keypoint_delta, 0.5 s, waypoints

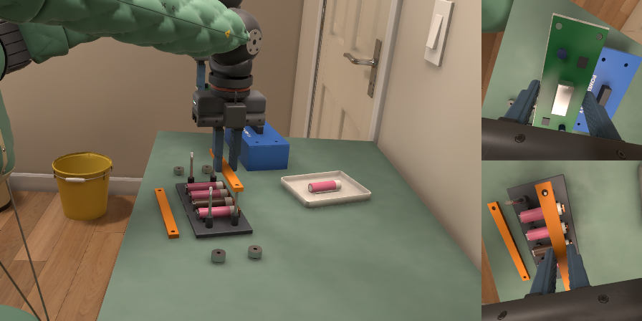R -3 331 799, 0 100 0, 96 0 28, 15. L -32 283 1076, 0 100 0, 96 0 29, 57. Camera 416, 3 38 93, 100 -7 0

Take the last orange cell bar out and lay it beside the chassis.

R503482500506499502495499499 L500500500495499499504499501
